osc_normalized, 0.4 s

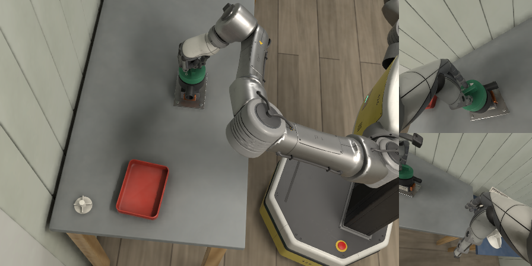R 533 -226 235, 0 0 -100, 100 0 0, 104, tips 9 -10 133, 25 112 135, 7 113 135, -11 113 131. L 665 96 136, 0 0 -100, -86 -51 0, 13, tips 15 -30 134, 16 -70 135, 7 -47 80, -11 -43 71. Base. Camera 404 839 1245, 12 -44 -89, -92 -38 6

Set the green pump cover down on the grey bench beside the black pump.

[0.000, 0.000, 0.000, 0.000, 0.000, 0.000, -1.00, 0.000, 0.000, 0.000, 0.000, 0.000, 0.000, 0.000, 0.000, 0.000, 0.000, 0.000, 0.000, -0.018, 0.002, -0.005, -0.001, -0.001, -0.033, 0.91, 0.010, -0.021, 0.001, 0.008, 0.036, 0.001, 0.000, 0.000, 0.000, 0.000, 0.000, 0.000, 0.000, 0.000, 0.000]
